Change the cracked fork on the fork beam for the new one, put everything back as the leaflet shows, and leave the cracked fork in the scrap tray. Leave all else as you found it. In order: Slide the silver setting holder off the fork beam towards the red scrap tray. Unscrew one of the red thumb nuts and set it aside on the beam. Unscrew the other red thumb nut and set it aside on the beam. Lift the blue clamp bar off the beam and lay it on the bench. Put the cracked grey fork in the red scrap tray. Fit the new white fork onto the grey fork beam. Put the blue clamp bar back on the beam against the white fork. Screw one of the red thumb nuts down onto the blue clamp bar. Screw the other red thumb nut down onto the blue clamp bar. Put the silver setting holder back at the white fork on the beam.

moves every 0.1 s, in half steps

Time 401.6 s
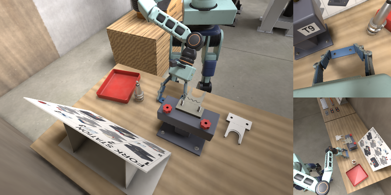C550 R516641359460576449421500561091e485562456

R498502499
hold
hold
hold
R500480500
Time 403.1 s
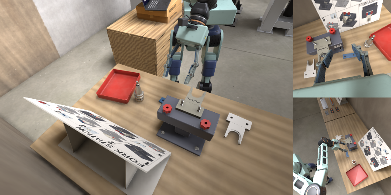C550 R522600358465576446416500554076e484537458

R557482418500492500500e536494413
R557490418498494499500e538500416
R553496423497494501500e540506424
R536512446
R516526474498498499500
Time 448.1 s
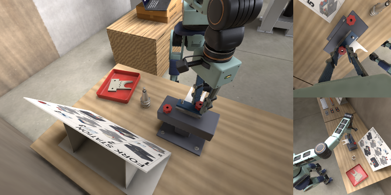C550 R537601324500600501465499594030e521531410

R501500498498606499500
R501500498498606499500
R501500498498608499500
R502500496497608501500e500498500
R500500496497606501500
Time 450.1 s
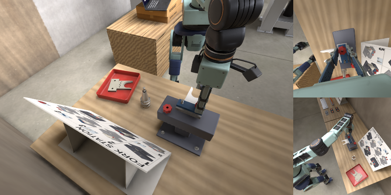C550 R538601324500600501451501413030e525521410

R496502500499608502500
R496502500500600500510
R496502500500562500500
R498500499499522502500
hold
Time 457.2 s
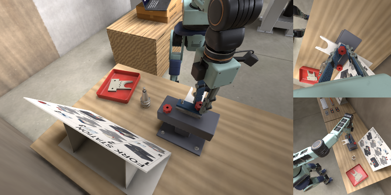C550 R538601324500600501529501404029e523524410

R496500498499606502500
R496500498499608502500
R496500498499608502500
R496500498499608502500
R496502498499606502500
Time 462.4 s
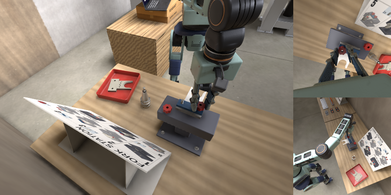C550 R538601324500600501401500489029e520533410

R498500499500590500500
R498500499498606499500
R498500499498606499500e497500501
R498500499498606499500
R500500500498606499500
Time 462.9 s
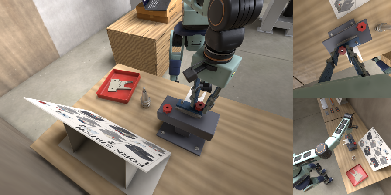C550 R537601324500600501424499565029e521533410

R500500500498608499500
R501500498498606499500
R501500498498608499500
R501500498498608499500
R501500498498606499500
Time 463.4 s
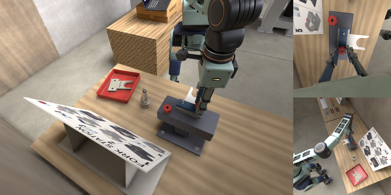C550 R537601324499600501514499599029e522530410

R499500497498606499500e497500503
R500500496498608499500
R500500496497608501500
R500500496497606501500
R500500496497606501500
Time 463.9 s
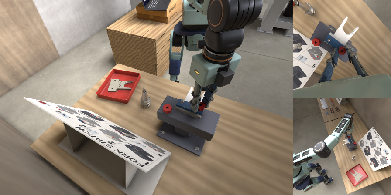C550 R538601324500600502595499533029e522529410

R500500496497606501500
R498500495497606501500
R498500495497606501500
R498500495497608501500
R497500497497606501500
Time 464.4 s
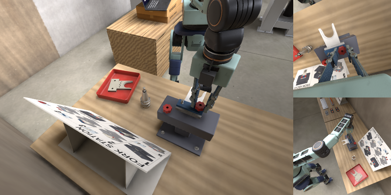C550 R538601324501600501584500446029e523526410

R497502497499608502500e504492502
R497502497499608502500
R497502497499608502500
R497502497499608502500
R496502498499606502500e505492498
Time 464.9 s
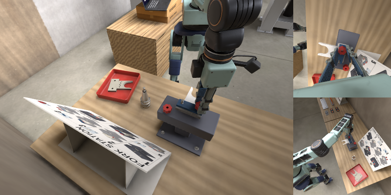C550 R538601324501600501490501401029e524523410

R496502498499606502500
R496502498499606502500
R496502498500608500500
R496502498500600500510
R496502500500562500500
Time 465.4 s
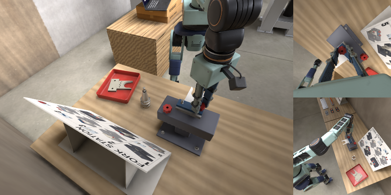C550 R538601324500600501416501445029e526520410

R498500499500522500500
hold
R502500501500492500500
R500502500500454500500
R500500500500416500500e491514500
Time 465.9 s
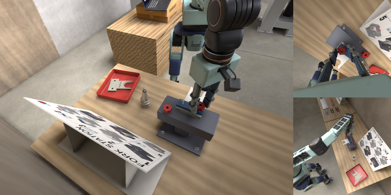C550 R537602324500600501414501449039e526520410

R500500500500396500500
R500500500499394502500
R500500500499392502500
R500500500502394501500
R500500500502394501500
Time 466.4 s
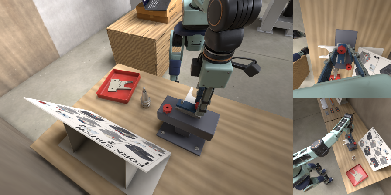C550 R537601324500600501495501400039e524524410

R502500501500394500500
R499500502500394500500
R500500500500394500500
R501500498500394500500e494516499
R500500500500394500500
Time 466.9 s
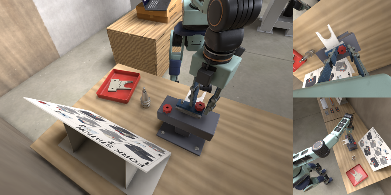C550 R538601324500600501581500441039e523526410

R498502499500392500500
R498500499499394502500
R500500500499394502500
R500500500502394501500
R500500500502394501500
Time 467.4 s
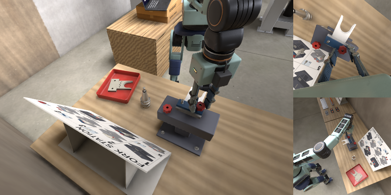C550 R537601324500600501593500537039e522529410

R503500499500394500500
R499500502500394500500
R499500502500392500500
R500500500500392500500e495516497
R501500498502394501500
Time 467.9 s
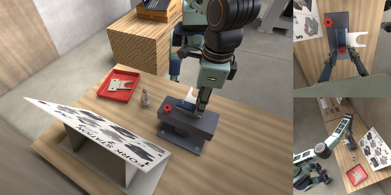C550 R537601324500600500519500598039e521531410

R501502498502394501500
R500500500500392500500
R499500502500394500500
R500500500500394500500
R501500498500392500500
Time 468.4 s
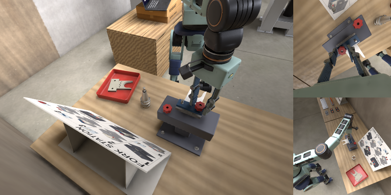C550 R537602324500600501428500569040e520532410

R500500500499394502500
R500500500499394502500
R500500500502402501500
R500500500502438501500
R500500500500478500500
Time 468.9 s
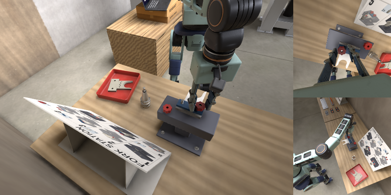C550 R537602324500600501400500490039e520533410

R500500500
R500500500500500500481
hold
hold
hold
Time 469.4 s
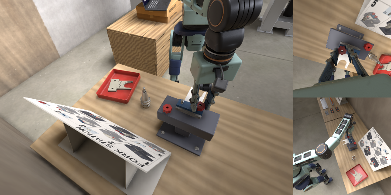C550 R538602324500600501401500488030e520533410

hold
hold
hold
hold
R498500499500548500500e500504500
R498500499500592500500
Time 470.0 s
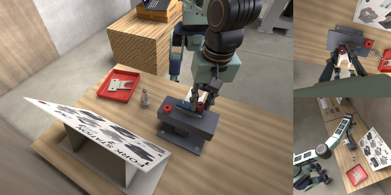C550 R538602324500600501401500512030e520534410

R498500499500610500500
R498500499500610500500
R498500499498610499500
R500500500498610499500
R500500500498610499500e498500499
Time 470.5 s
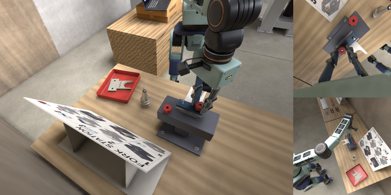C550 R537602324500600501459499591030e521532410

R501500498498610499500
R501500498498610499500
R501500498498610499500
R501500498498610499500
R499500497497610501500
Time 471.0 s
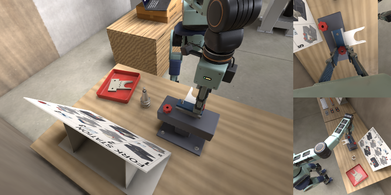C550 R537602324500600502548499588030e521530410

R500500496497610501500
R500500496497612501500
R499500497498612499500e497498501
R499500497498604499500
R498500499497568501500
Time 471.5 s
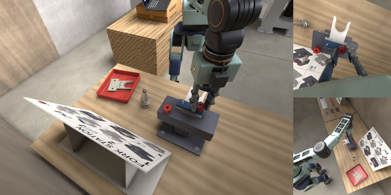C550 R538602324500600501600500501031e522529410

R498500499500528500500
hold
hold
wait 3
R498500499500502500515
hold
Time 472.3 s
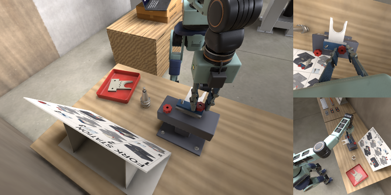C550 R538602324500600501600500496030e522529410

hold
hold
hold
hold
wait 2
R500482500
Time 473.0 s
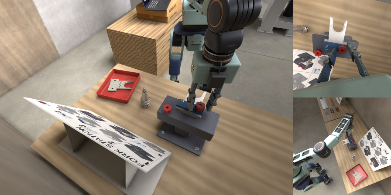C550 R537602324500600501600500495045e522529410

R497464501500498500500
R486450502500488500500
R472446505500478500500
R461462504500472500500
R456482504500468500500
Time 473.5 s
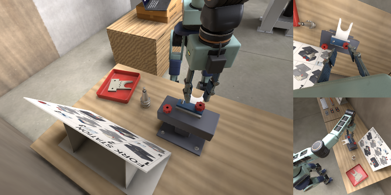C550 R532590324500600501600500509045e522524412

R456496504500466500500
R458504505500464500500
R459512503500466500500
R462520502502466501500
R463526503501466503500
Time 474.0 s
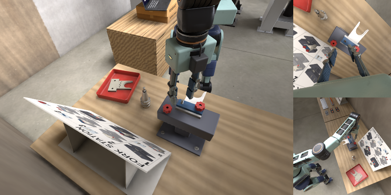C550 R521592325501600501591499541045e519526413

R465530504499466502500
R465530504500466500500
R468530503500468500500
R476524500500476500500
R484514501500484500500
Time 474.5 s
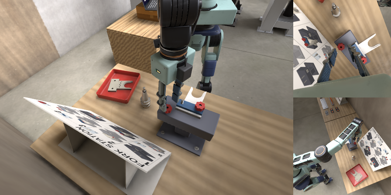C550 R512600326500600501576499565045e516531414

R493506501500492500500
hold
R500500500
hold
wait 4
R500512500500500500492
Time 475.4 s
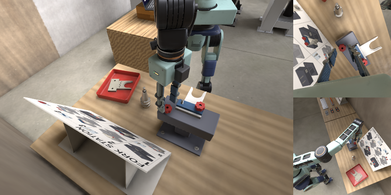C550 R511601326500600501573499568045e516531414

R500524500
R502530501
R503526499
R500516500
hold
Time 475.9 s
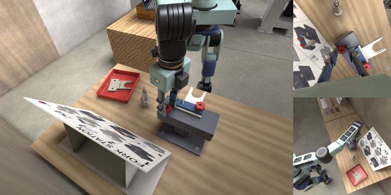C550 R512607326500600501573499568037e515534414

hold
R500502500500500500484
hold
hold
hold
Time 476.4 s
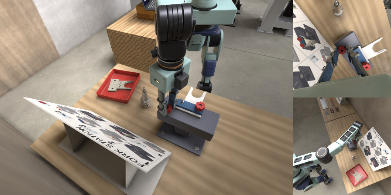C550 R511607326500600501573499568030e515534414

hold
hold
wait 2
R500482500500498500500
R502464501500496500500
R511458505500484500500
